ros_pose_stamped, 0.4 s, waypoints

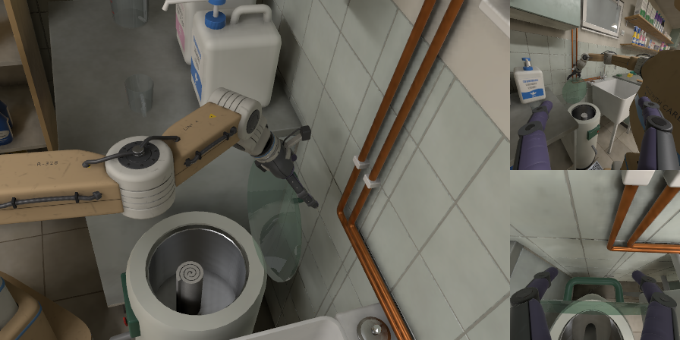R 530 -658 970, 45 -45 -77, -71 -71 0, 114, tips 0 -65 146, 0 65 146. L 264 105 1183, 6 -100 -8, -99 -7 13, 126, tips 0 75 146, 0 -74 147. Camera -153 -794 1772, 61 22 -76, 46 -88 12
right_pose: {position: {x: 0.5297, y: -0.6581, z: 0.9704}, orientation: {x: 0.868, y: -0.360, z: 0.316, w: 0.131}}
right_gripper: {position: 0.1138}
right_thumb: {thumb_x: 0.0000, thumb_y: -0.0650, thumb_z: 0.1459}
right_index: {index_x: 0.0000, index_y: 0.0653, index_z: 0.1462}
left_pose: {position: {x: 0.2643, y: 0.1048, z: 1.1832}, orientation: {x: 0.566, y: -0.468, z: 0.463, w: 0.496}}
left_gripper: {position: 0.1261}
left_thumb: {thumb_x: 0.0000, thumb_y: 0.0746, thumb_z: 0.1460}
left_index: {index_x: 0.0000, index_y: -0.0741, index_z: 0.1465}

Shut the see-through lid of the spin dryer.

right_pose: {position: {x: 0.4922, y: -0.6158, z: 0.9638}, orientation: {x: 0.868, y: -0.360, z: 0.316, w: 0.131}}
right_gripper: {position: 0.1136}
right_thumb: {thumb_x: 0.0000, thumb_y: -0.0651, thumb_z: 0.1459}
right_index: {index_x: 0.0000, index_y: 0.0654, index_z: 0.1464}
left_pose: {position: {x: 0.2642, y: 0.1048, z: 1.1832}, orientation: {x: 0.566, y: -0.469, z: 0.462, w: 0.496}}
